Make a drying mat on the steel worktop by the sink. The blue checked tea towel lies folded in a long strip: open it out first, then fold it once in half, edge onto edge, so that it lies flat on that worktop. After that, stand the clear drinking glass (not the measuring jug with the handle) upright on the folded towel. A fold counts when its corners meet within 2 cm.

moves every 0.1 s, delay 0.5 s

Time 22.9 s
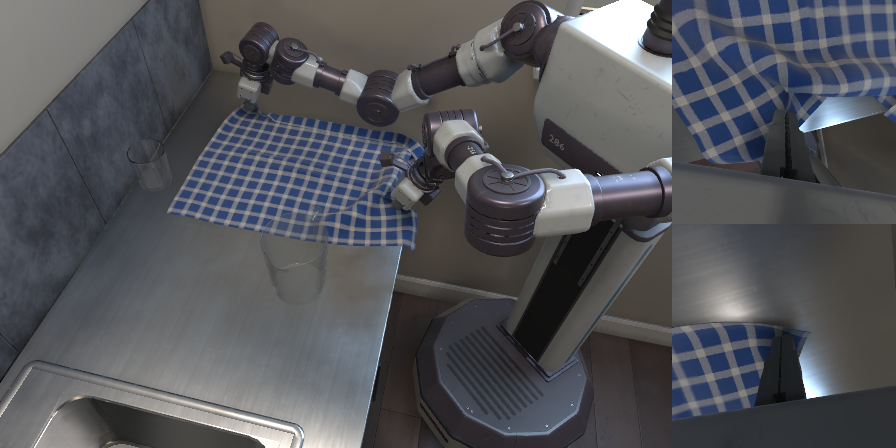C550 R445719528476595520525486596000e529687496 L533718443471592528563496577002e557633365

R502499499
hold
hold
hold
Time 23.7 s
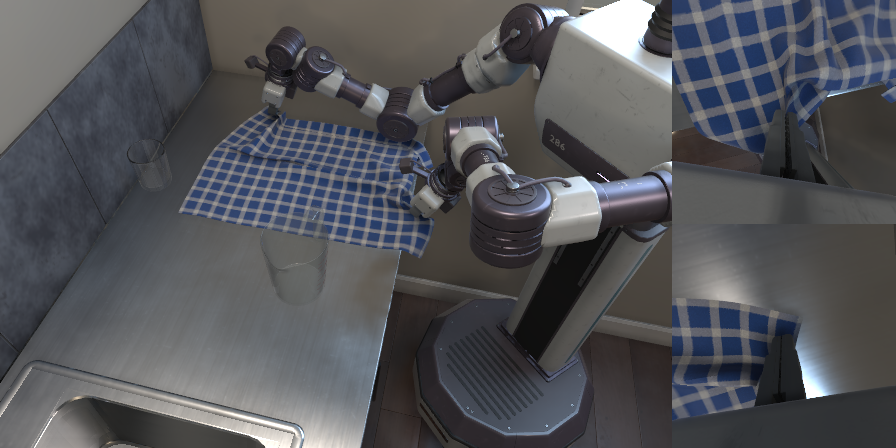C550 R457720525476595520525486596000e537695496 L540718439471592528563496577002e557633362

hold
hold
R500500500
R498503501
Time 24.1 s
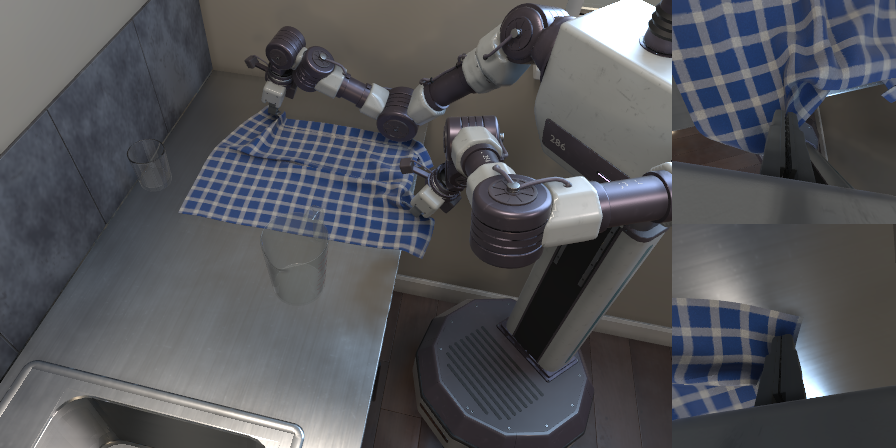C550 R457720525477595520525486596000e537695496 L540718439471592528563496577002e557633362

R497504501
R497503501
R494501503
R489501506
R483501511 L499500501
R478501515 L497500502
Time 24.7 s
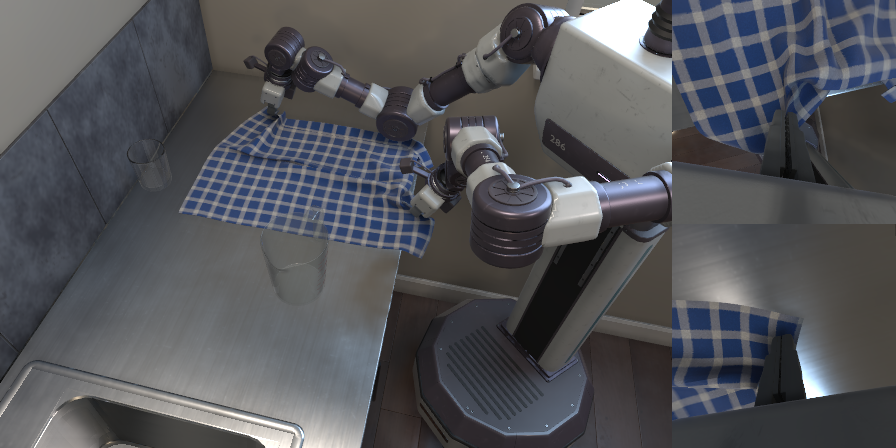C550 R456720526476595520525486596000e537694496 L540718439471592528563496577002e557633362

R475501517 L495499503
R475501517 L494499504
R477501517 L494499504
R479501516 L494499503
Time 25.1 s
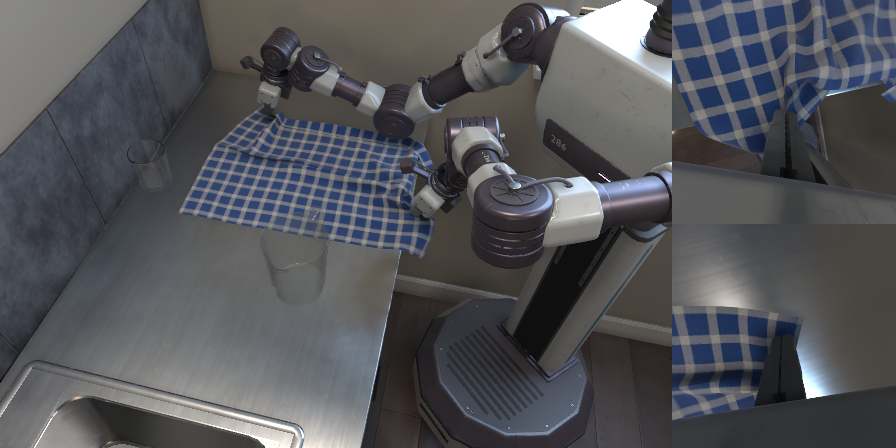C550 R452721527477595520525486596000e533691496 L540718439471592528563496577002e557633362

R484501513 L495499503
R489501510 L496499502
R495501506 L498499502
hold
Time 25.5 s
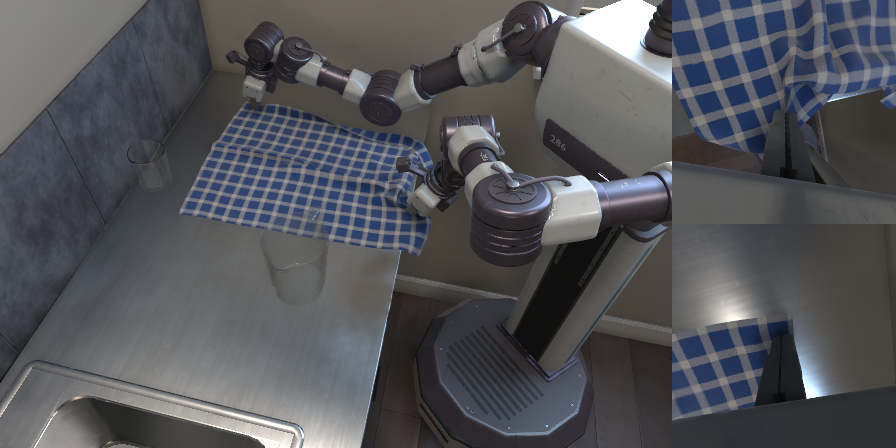C550 R442721534477595520525486596000e524680498 L538718440471592528563496577002e557634364

hold
hold
hold
hold
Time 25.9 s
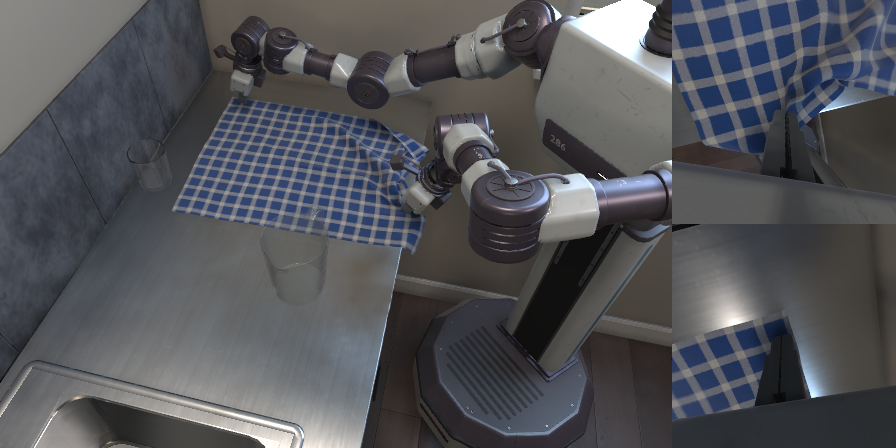C550 R435721539477595520525486596000e520673500 L535718441471592528563496577002e557634364

hold
hold
R502498500 L502498499500500500518
R502495500 L502496498500500500534
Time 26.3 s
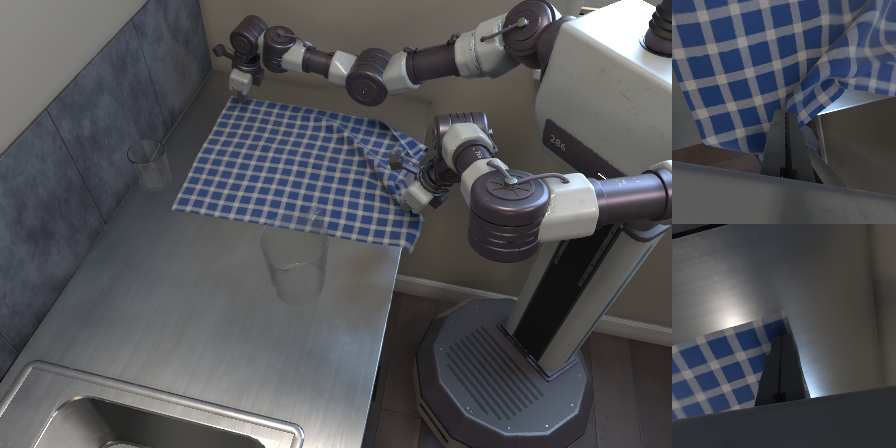C550 R435721539476595520525486596000e520673500 L535718442471592528563496577002e557634365

R502491500 L502494498
R502489499500500500521 L503491498
R502489499 L503487499
R502490499 L502483500
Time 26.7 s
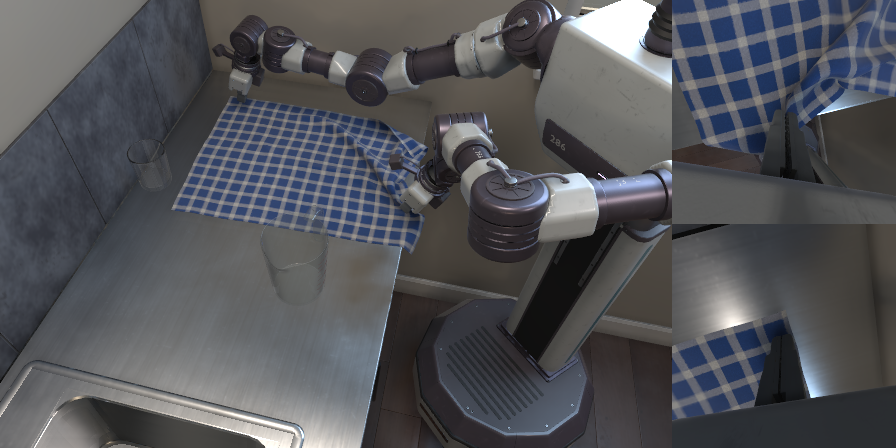C550 R435721540476595520525486596000e520673500 L535718442471592528563496577002e557633364

L501487500
R502497500
hold
hold
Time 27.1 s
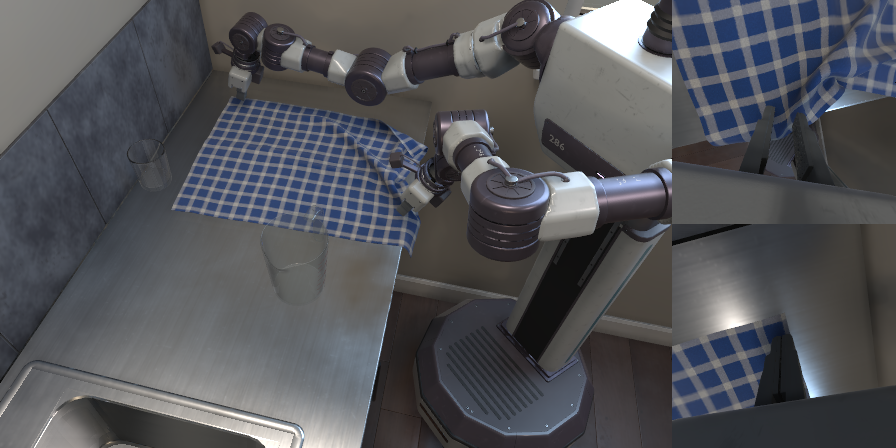C550 R435718540477595520525486596002e519672500 L536716441471592528563496577033e557631364

hold
hold
hold
hold
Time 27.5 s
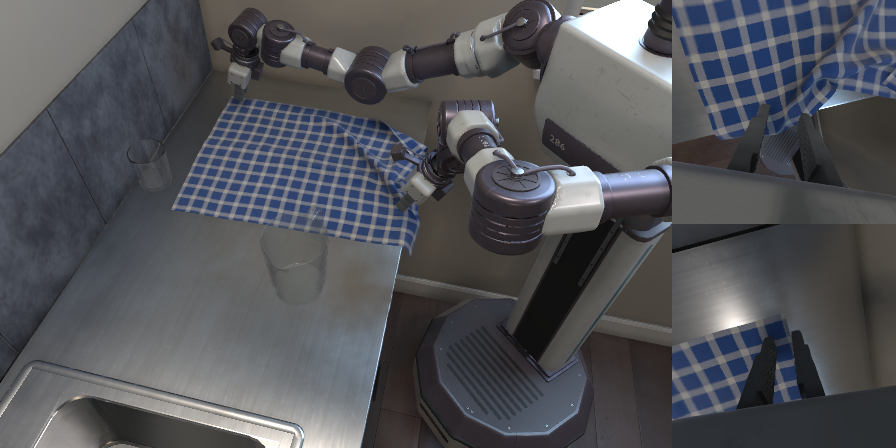C550 R435717540477595520525486596021e519672501 L536712441471592528563496577036e557629364

hold
hold
R503499499
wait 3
R502497500 L502498500
R502492500e498491500 L502494500e500494501
R502486499e498485500 L502487500e500487501
R502479499e498478499 L502480499e500481501
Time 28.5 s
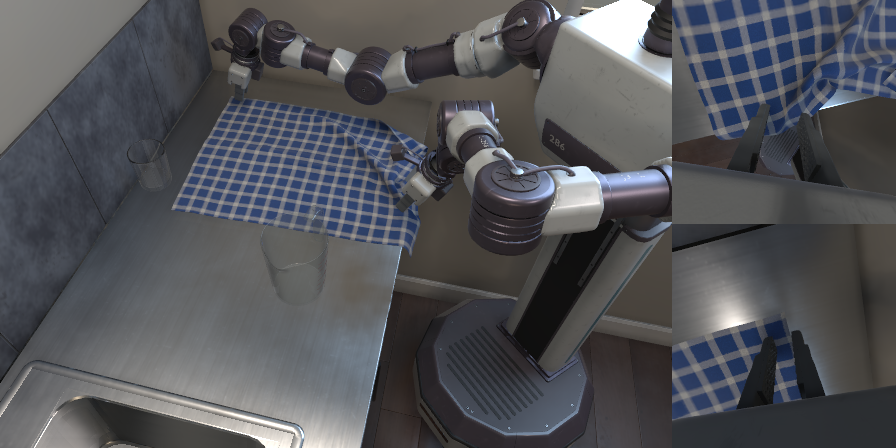C550 R435717540477595520525486596021e520672501 L536712441471592528563496577036e557629364

R502475499e497474500 L502475499e500478501
R502471499e497473500 L502472499e500475501
R502473500e498474500 L501474500e500477501
R502476500e498475500 L501478500e500479501
R502478500e498475500 L501478500e500480501
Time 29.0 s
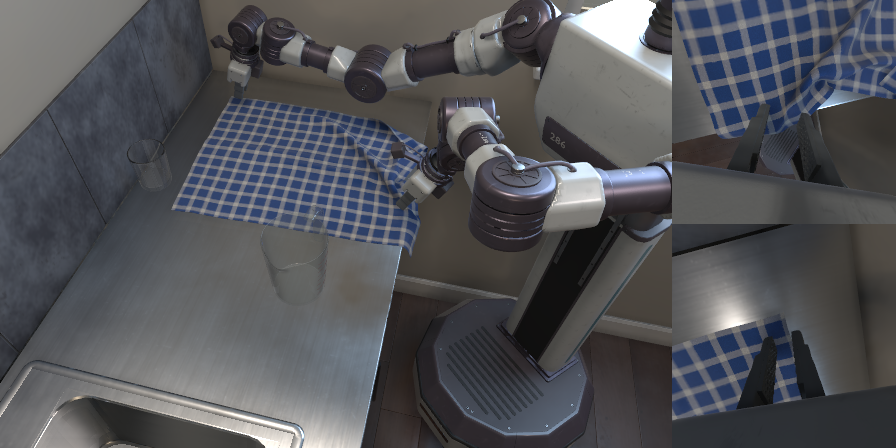C550 R435713540477595520525486596021e519668501 L536709441471592528563496577036e557624364

R502477499e498476500 L502478499e500480501
R503478499e498477500 L502479500e500481501
R503479499e498477500 L502480500e500482501
R502479499e498476500 L502479500e500481501
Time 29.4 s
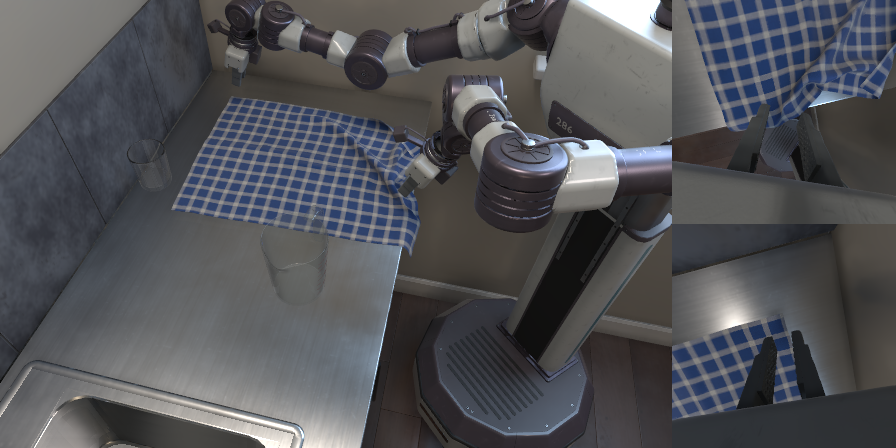C550 R435703540477595520525486596021e519659501 L536698441471592528563496577036e557614364

R502478499e498475500 L502478499e500480501
R502477500e498474500 L501478499e500479501
R502477500e498474500 L501478500e500479501
R502477499e498475500 L502479500e500480501
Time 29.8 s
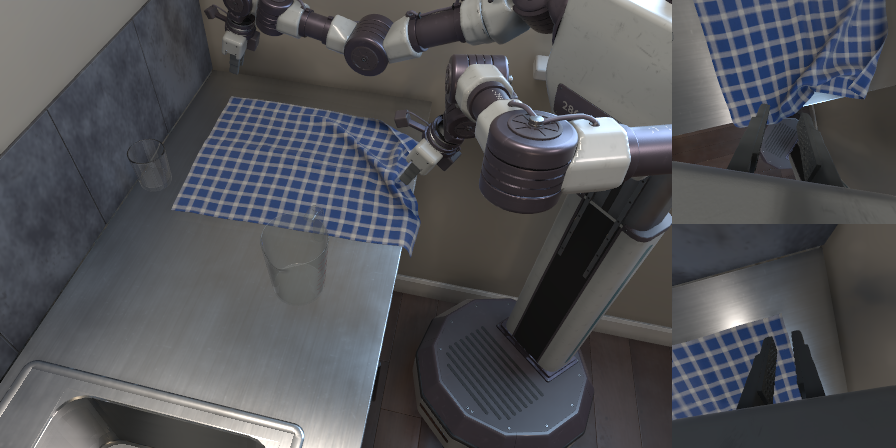C550 R435694540477595520525486596021e519650501 L536690441471592528563496577036e557606364

R503478499e498476500 L502479500e500481501
R503479499e498475499 L502479499e500481501
R502481499e498475499 L502482499e500482501
R502486499e498480499 L502487499e500487501
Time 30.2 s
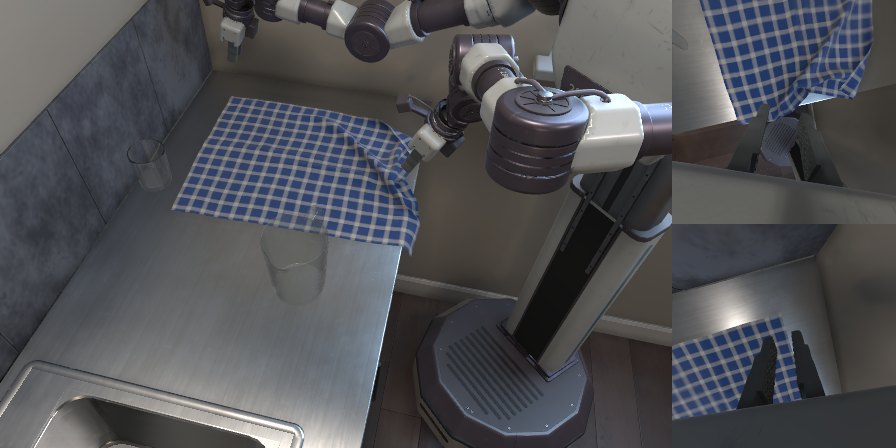C550 R435687540477595520525486596021e519644501 L536682441471592528563496577036e557599364

Re498488500
hold
hold
hold
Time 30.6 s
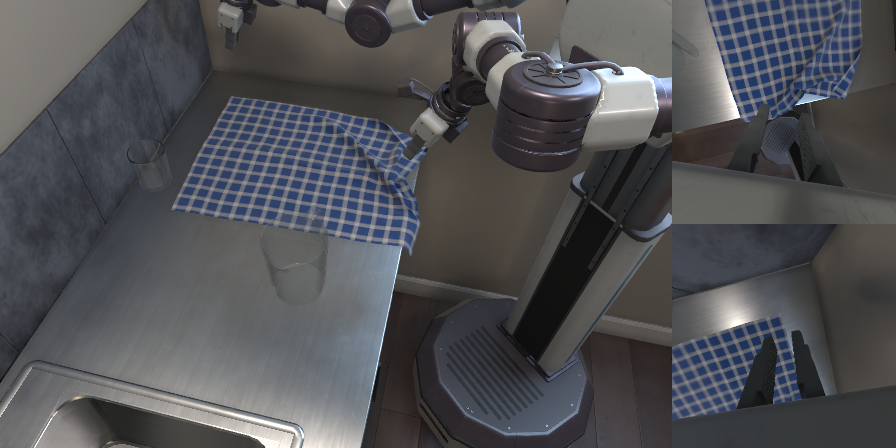C550 R435679540477595520525486596021e519635501 L536674441471592528563496577036e557591364

hold
hold
R515502491501502501515 L501503498
R528507482503505502500 L500509497499499499500
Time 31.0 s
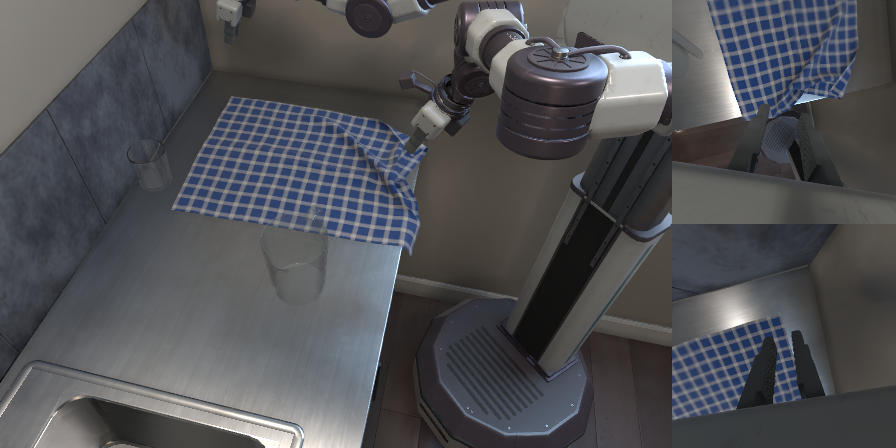C550 R435676539477595520525486596021e520631501 L536671441471592528563496577036e557587364

R541516473505507503500 L499515495498499498500
R548520468506509503500 L498518494
R554524465506509503500 L498520494499500498500
R554523465505509504500 L498520493498500498500
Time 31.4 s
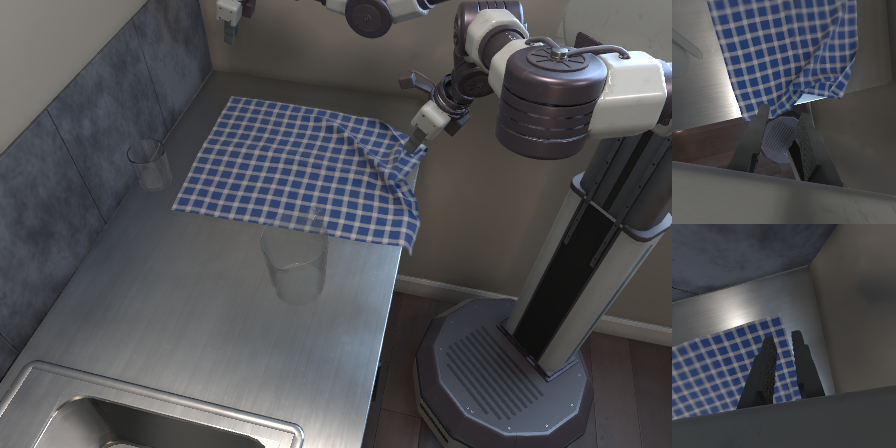C550 R437676539476595521526486595022e521634500 L536671441471592528563496577036e557587364

R554523466504509504500 L498519494
R554523467504509503500 L498519495498500499500
R556523469502507501500 L497519494498499499500
R558521471499506499500 L497519493498499499500
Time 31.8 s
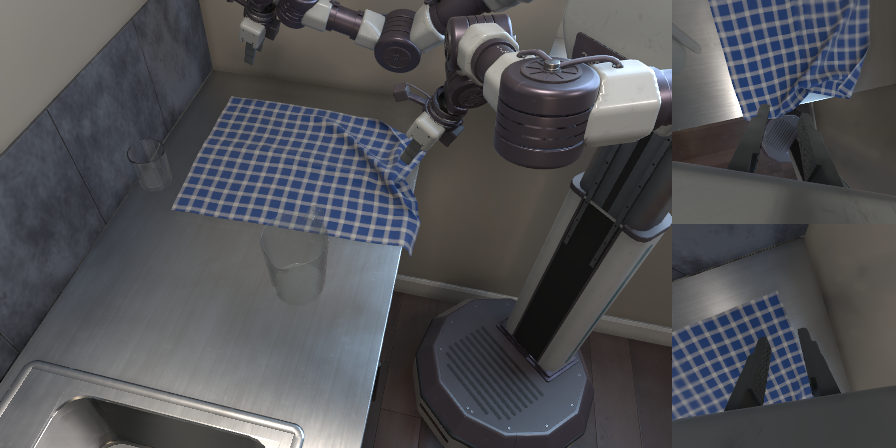C550 R454683527475592531537480591036e540654499 L534679439474593526562496578036e557592364

R560518473495504497500 L498519494498500499500
R563516475492502495500 L498519494498500499500
R565515479490500493500 L498518494498500499500
R565514481489499492500 L498517494498499499500
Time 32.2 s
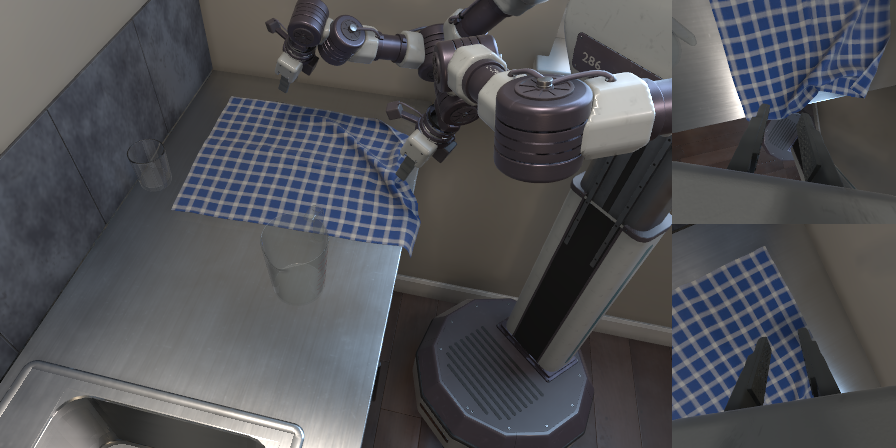C550 R475692514474588539548477584036e560661508 L533687437476594523562497578036e557597364

R566513481488499491500e548511485 L498517495
R566512481487499491500e549509482 L498518495498500499500
R566512481487499491500e550507478 L498518494e503516504
R564512482487498492500e549505476 L498517495498500499500e504520502
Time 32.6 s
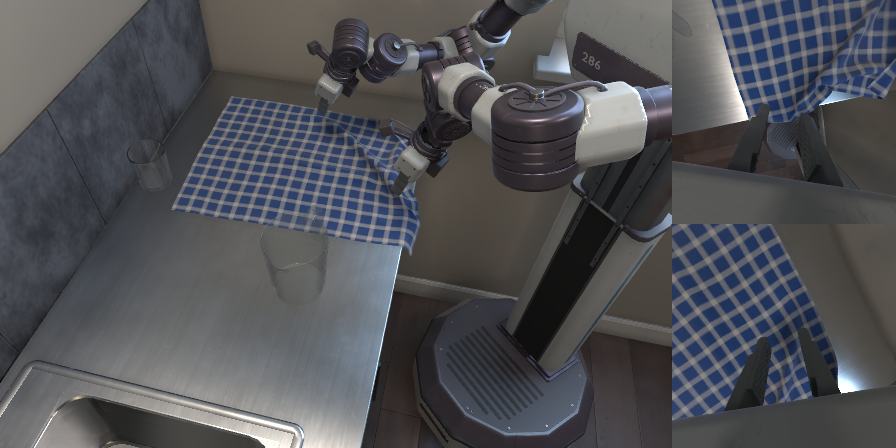C550 R496698505479592533550481584036e573664510 L531694435477595520562498579036e558601365

R556510485489498493500e542502478 L499515494e504517501
R545508488491499494500e533500480 L499511496
R528506493e519500486 L500506498499500500500
R492493505503500503500e488501507 L508494502500501500500
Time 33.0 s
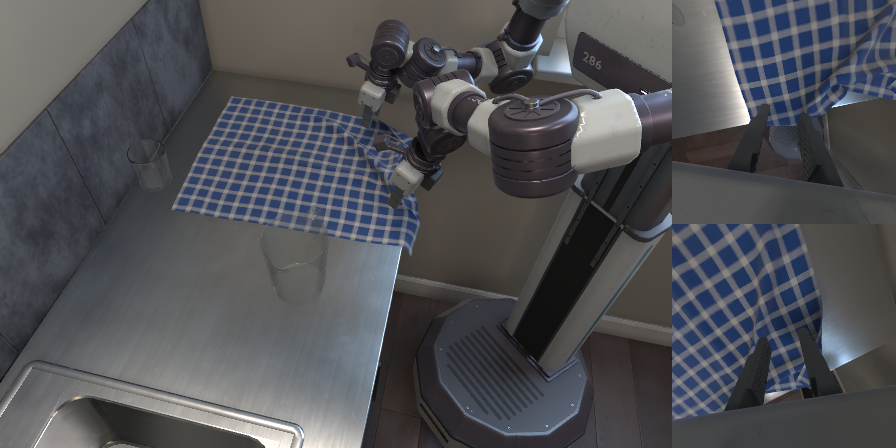C550 R522704497489598516547491588036e594669505 L530702433479596518562499579036e558605367

R482490507e479501512
Re486500507
R496501501 L496502501500499500500
hold
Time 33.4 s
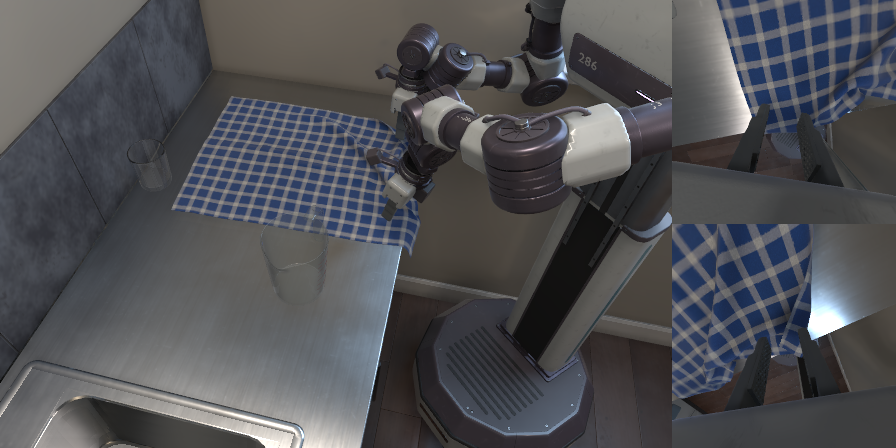C550 R541708491498600501545500589036e613669494 L528708431480597516561499579036e560612367

R501502500500499501500 L500503501
R506509496500497502500 L500512499
R509515493500496503500 L499521497e506521503
R513519491500495503500 L499525497499500501500e508527505
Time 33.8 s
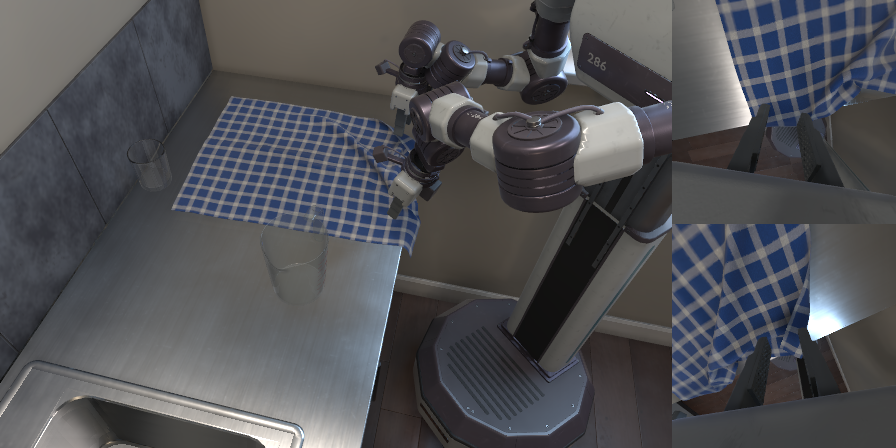C550 R537706492494600505545498589036e609669497 L529707431480597517562499579036e560611367

R509517492500495504500 L499522499
R507519492500495504500 L498516500
R504518494500496503500 L498510500
R502514497 L499507500
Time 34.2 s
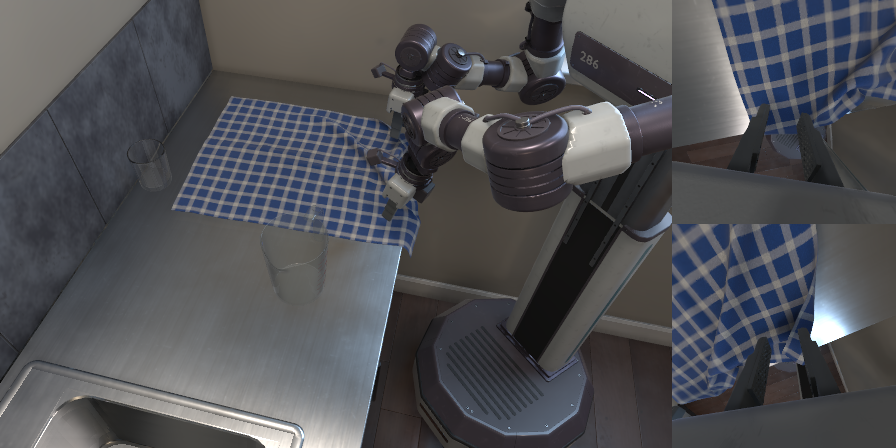C550 R536709492493600505542498591036e610669496 L527711431480597516561499579036e560612368

R501509499 L501506500e505509498
R502508499
R502507500
R504505503
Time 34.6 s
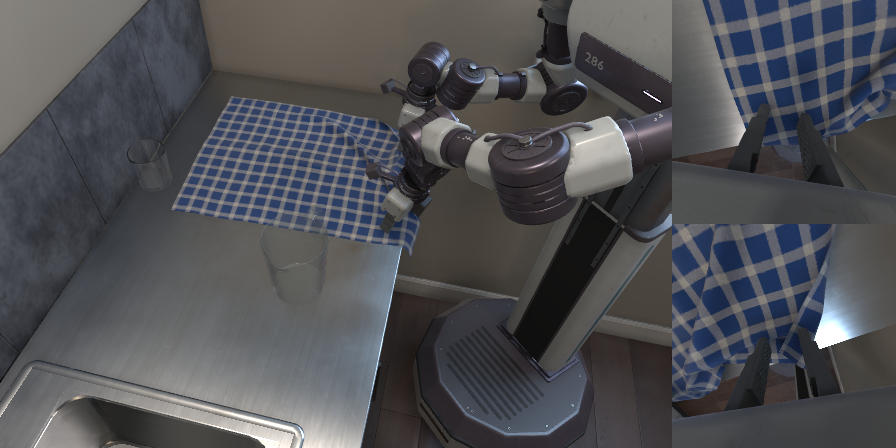C550 R540717489488599504536501593036e619670486 L527719431480597515561500579036e563621370

R506505508
R509505513
R512505517
R513505519
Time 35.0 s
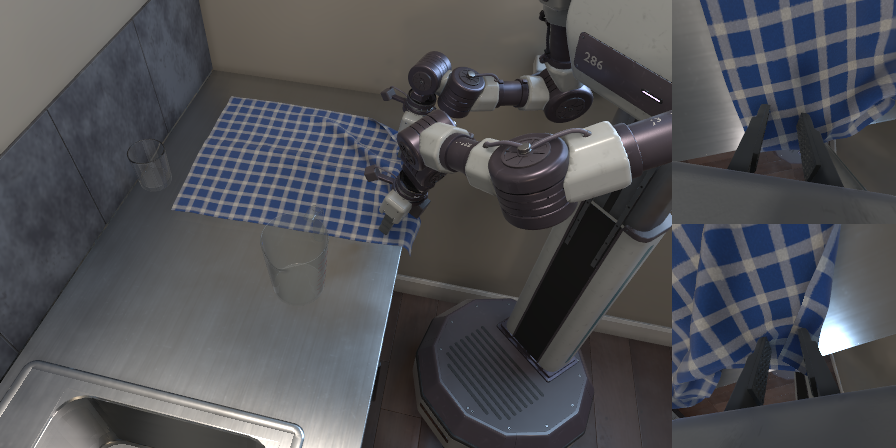C550 R540720489487599505535500594035e619670483 L527720431479597516561500579036e564623370

R512505518 L501503499
R509505514
R507505510500500500500
hold
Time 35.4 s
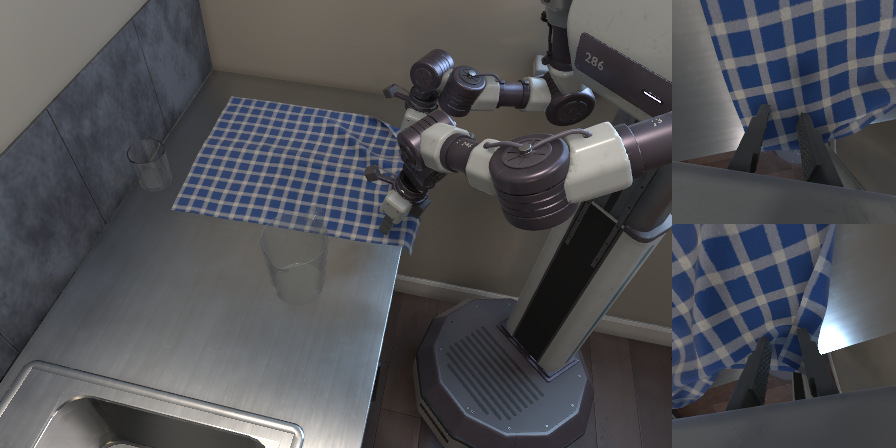C550 R542720492487599505535500594035e620671480 L527720431479597516561500579036e564623370

hold
hold
hold
hold
